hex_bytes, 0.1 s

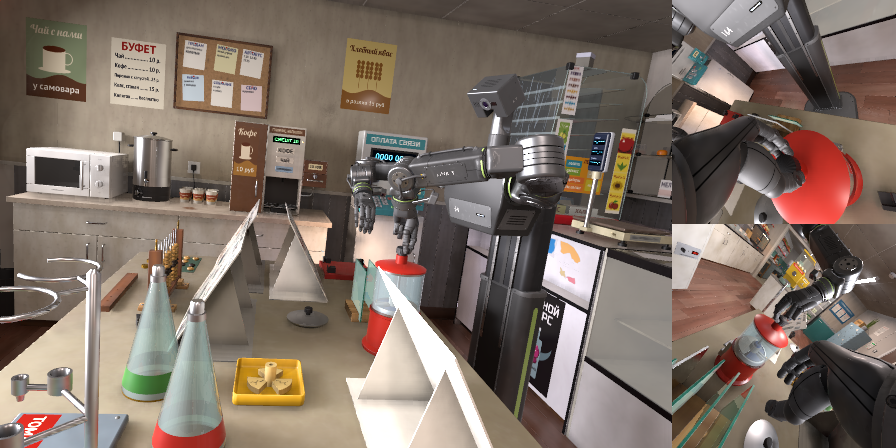R 118 235 1331, 0 98 -21, 14 -21 -97, 30, tips 13 18 104, 18 61 106, 4 60 105, -10 61 102, -23 62 92. L 206 237 1126, -9 98 -18, -40 -20 -90, 22, tips 18 -21 104, 20 -53 105, 5 -58 105, -8 -36 47, -18 -35 43. Base. Camera 508, 2 17 99, 99 -11 0

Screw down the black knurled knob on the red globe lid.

800800800800800800A038008008008008008008008008008008008008008008008008017FC800800800E7983A8498198067E48067FD7CF8148008008008008008008017FF7FE
